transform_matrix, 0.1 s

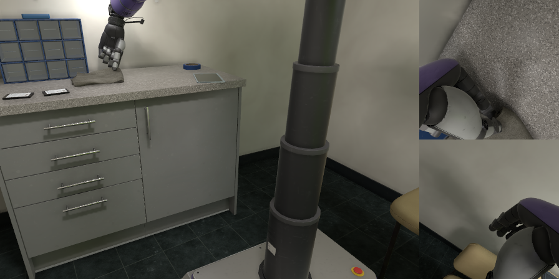R 660 77 1328, 0 0 -100, 100 0 0, 168, tips 26 -18 216, 37 182 218, 7 183 219, -22 184 213, -49 181 180. L -361 1084 954, -32 -67 -67, 6 -72 69, 0, tips 27 -66 219, 29 -93 221, 12 -77 112, -17 -72 100, -38 -72 90. Camera -663 -636 1231, 43 82 -39, 89 -46 0
right matrix: 0.001 1.000 -0.001 0.660 1.000 -0.001 -0.001 0.077 -0.001 -0.001 -1.000 1.328; gripper: 0.168; thumb: 0.026 -0.018 0.216; index: 0.037 0.182 0.218; middle: 0.007 0.183 0.219; ring: -0.022 0.184 0.213; little: -0.049 0.181 0.180
left matrix: 0.946 0.062 -0.318 -0.361 -0.178 -0.721 -0.670 1.084 -0.271 0.691 -0.671 0.954; gripper: 0.000; thumb: 0.027 -0.066 0.219; index: 0.029 -0.093 0.221; middle: 0.012 -0.077 0.112; ring: -0.017 -0.072 0.100; little: -0.038 -0.072 0.090

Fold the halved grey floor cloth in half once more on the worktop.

right matrix: 0.001 1.000 0.001 0.660 1.000 -0.001 0.001 0.077 0.001 0.001 -1.000 1.328
left matrix: 0.941 0.085 -0.329 -0.351 -0.173 -0.713 -0.680 1.080 -0.292 0.696 -0.656 0.954; thumb: 0.031 -0.106 0.203; index: 0.036 -0.055 0.204; middle: 0.012 -0.078 0.110; ring: -0.017 -0.074 0.098; little: -0.037 -0.072 0.090
